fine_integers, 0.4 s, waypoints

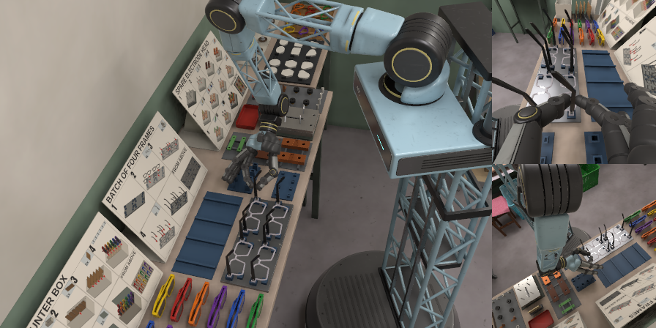R 461 -168 101, 35 75 -57, 91 -42 1, 4, tips 0 -17 176, 30 97 175, 0 10 178, -30 97 175. Camera 528 1028 1390, -2 -71 -71, -99 10 -7
46124,-16803,10148,-20313,-12996,-10747,358,0,-1653,17566,3034,9689,17504,0,1035,17800,-3034,9673,17521

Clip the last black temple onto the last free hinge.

46079,-16836,9707,-20314,-12993,-10748,0,0,-982,17345,3034,9537,17623,0,-37,17305,-3034,9533,17615
